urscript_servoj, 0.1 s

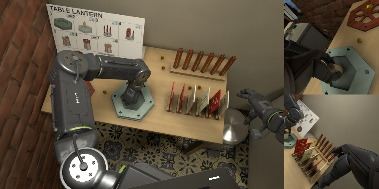R joints 113 53 -131 127 45 -30 71, 464 -112 309, 3 18 -98, 84 53 12, 81, tips 13 -10 103, 18 89 104, 3 90 105, -11 90 102, -24 88 86. L joints 74 46 -118 86 93 -69 -150, 416 292 72, 25 -5 -97, 95 -15 26, 29, tips 22 -20 104, 21 -59 105, 5 -63 106, -8 -36 47, -18 -35 43. Torso joints 878. Base. Camera 117 97 1063, 31 15 -94, 43 -91 0
servoj([1.9666, 0.9226, -2.2873, 2.2189, 0.7790, -0.5217, 1.2394]) # right
rq_move(0) # right
set_thumb([0.013, -0.010, 0.103]) # right
set_index([0.018, 0.089, 0.104]) # right
set_middle([0.003, 0.090, 0.105]) # right
set_ring([-0.011, 0.090, 0.102]) # right
set_little([-0.024, 0.088, 0.086]) # right
servoj([1.2841, 0.8056, -2.0537, 1.4992, 1.6264, -1.1960, -2.6152]) # left
rq_move(165) # left
set_thumb([0.022, -0.020, 0.104]) # left
set_index([0.021, -0.059, 0.105]) # left
set_middle([0.005, -0.063, 0.106]) # left
set_ring([-0.008, -0.036, 0.047]) # left
set_little([-0.018, -0.035, 0.043]) # left
set_torso([0.878])
set_base([0.000, 0.000, 0.0000])

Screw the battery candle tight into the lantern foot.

servoj([1.9671, 0.9234, -2.2878, 2.2193, 0.7792, -0.5213, 1.2388]) # right
set_middle([0.003, 0.089, 0.105]) # right
servoj([1.2837, 0.8024, -2.0535, 1.4988, 1.6263, -1.1957, -2.6069]) # left
rq_move(108) # left
set_thumb([0.015, -0.007, 0.104]) # left
set_index([0.020, -0.070, 0.105]) # left
set_middle([0.005, -0.073, 0.105]) # left
set_ring([-0.008, -0.035, 0.050]) # left
set_little([-0.018, -0.034, 0.045]) # left
